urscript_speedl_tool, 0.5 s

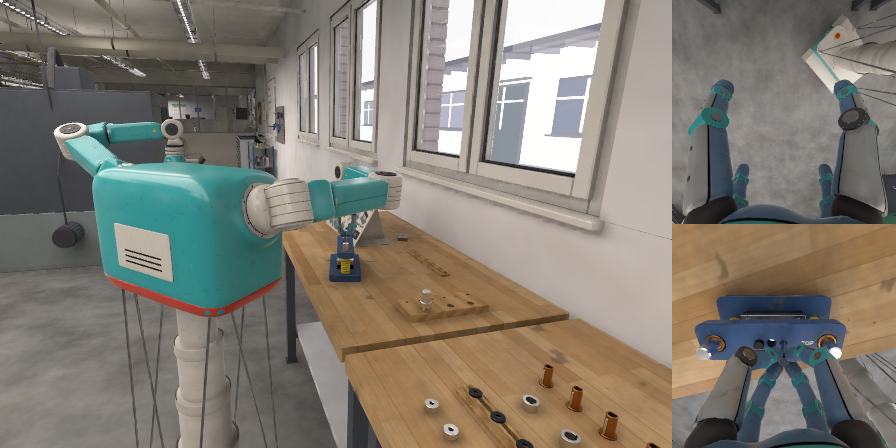R 38 382 1301, 0 100 -1, -72 -1 -70, 8, tips 0 -11 122, 11 0 122, 0 10 123, -11 0 122. L -559 251 1366, 0 100 0, 87 0 -50, 126, tips 0 73 123, 73 0 123, 0 -73 123, -73 0 123. Base. Camera 529, 0 26 97, 100 -1 0

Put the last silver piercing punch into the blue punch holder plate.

speedl(in_tool([0.000, 0.000, 0.024, 0.00, 0.00, 0.00]), a=5) # right
rq_move(255) # right
set_thumb([0.000, 0.000, 0.000]) # right
set_index([0.000, 0.000, 0.000]) # right
set_middle([0.000, 0.000, 0.000]) # right
set_ring([0.000, 0.000, 0.000]) # right
speedl(in_tool([0.000, 0.000, 0.000, 0.00, 0.00, 0.00]), a=5) # left
rq_move(0) # left
set_thumb([0.000, 0.000, 0.000]) # left
set_index([0.000, 0.000, 0.000]) # left
set_middle([0.000, 0.000, 0.000]) # left
set_ring([0.000, 0.000, 0.000]) # left
set_base([0.000, 0.000, 0.000])
